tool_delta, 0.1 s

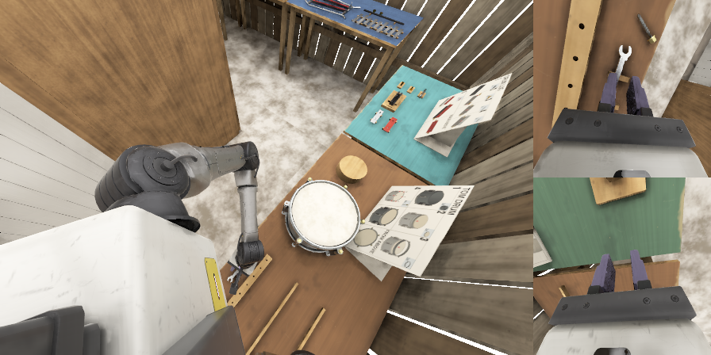R -254 734 -271, -18 93 -32, -73 9 68, 27. L -117 816 -11, -36 88 -30, -84 -17 52, 19. Base. Head 70 64. Camera 867, 0 90 44, 100 0 0

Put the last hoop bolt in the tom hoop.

R500500500 L527527502528527482503 B500500500
